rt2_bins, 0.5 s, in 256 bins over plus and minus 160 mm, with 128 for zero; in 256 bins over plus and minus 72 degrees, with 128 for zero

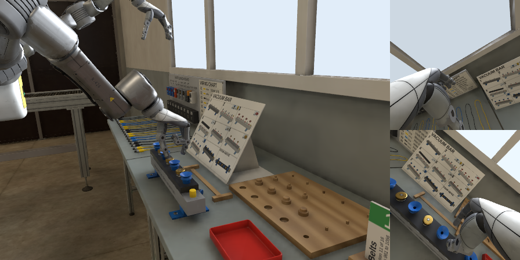R 482 -487 137, 0 0 -100, 100 -7 0, 22, tips 14 24 134, 16 77 135, 7 47 80, -11 44 71. L 673 -29 506, 0 0 -100, -100 0 0, 104, tips 9 10 133, 25 -112 135, 6 -113 135, -11 -113 131. Camera 85 -1242 415, 51 82 -24, 84 -54 -5

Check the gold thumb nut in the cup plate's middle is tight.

0 137 176 120 128 128 131 201 128 128 128 128 128 128 128 128 128 128 128 128 128 128 128 128 128 128 0 128 128 128 128 128 128 128 128 128 128 128 128
